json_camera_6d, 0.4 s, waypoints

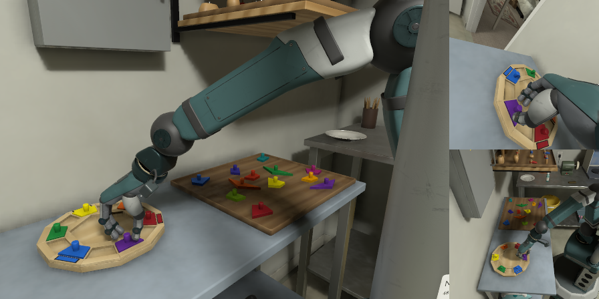R -197 165 583, 2 94 34, -97 -7 25, 25, tips 15 27 125, 24 67 125, 6 66 125. Base. Camera 367, 1 -96 -28
{"arm": {"position": [-0.197, 0.165, 0.583], "rotation": [-0.259, 0.335, -0.906, -0.966, -0.070, 0.250], "gripper": 0.025, "thumb": [0.015, 0.027, 0.125], "index": [0.024, 0.067, 0.125], "middle": [0.006, 0.066, 0.125]}, "base": [0.000, 0.000, 0.000]}

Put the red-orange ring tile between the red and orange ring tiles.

{"arm": {"position": [-0.192, 0.125, 0.574], "rotation": [-0.267, 0.335, -0.904, -0.964, -0.072, 0.258], "gripper": 0.025, "thumb": [0.015, 0.027, 0.125], "index": [0.024, 0.067, 0.125], "middle": [0.006, 0.066, 0.125]}, "base": [0.000, 0.000, 0.000]}
